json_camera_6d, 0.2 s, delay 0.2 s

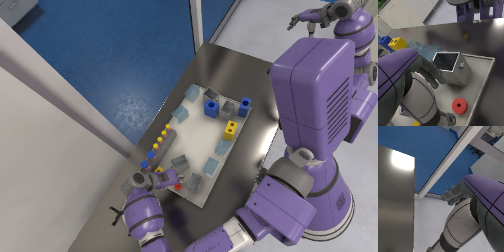R 487 -400 943, 11 40 91, -56 -73 39, 96, tips 15 -12 123, 21 106 124, 4 106 125, -12 107 122. L -69 249 916, 10 41 91, -91 40 -8, 53, tips 15 -13 124, 24 -81 126, 7 -81 125, -10 -40 66. Base. Camera 1030, -11 -40 -91
{"right": {"position": [0.487, -0.400, 0.943], "rotation": [-0.822, 0.550, -0.144, -0.559, -0.733, 0.388], "gripper": 0.096, "thumb": [0.015, -0.012, 0.123], "index": [0.021, 0.106, 0.124], "middle": [0.004, 0.106, 0.125], "ring": [-0.012, 0.107, 0.122]}, "left": {"position": [-0.069, 0.249, 0.916], "rotation": [0.398, 0.818, -0.416, -0.912, 0.401, -0.085], "gripper": 0.053, "thumb": [0.015, -0.013, 0.124], "index": [0.024, -0.081, 0.126], "middle": [0.007, -0.081, 0.125], "ring": [-0.010, -0.040, 0.066]}, "base": [0.000, 0.000, 0.000]}

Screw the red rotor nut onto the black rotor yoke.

{"right": {"position": [0.487, -0.400, 0.943], "rotation": [-0.822, 0.550, -0.145, -0.559, -0.733, 0.387], "gripper": 0.096, "thumb": [0.015, -0.012, 0.123], "index": [0.021, 0.106, 0.124], "middle": [0.004, 0.106, 0.125], "ring": [-0.013, 0.107, 0.122]}, "left": {"position": [-0.057, 0.255, 0.941], "rotation": [0.328, 0.847, -0.419, -0.940, 0.337, -0.055], "gripper": 0.053, "thumb": [0.015, -0.013, 0.124], "index": [0.024, -0.081, 0.126], "middle": [0.006, -0.081, 0.125], "ring": [-0.010, -0.040, 0.065]}, "base": [0.000, 0.000, 0.000]}
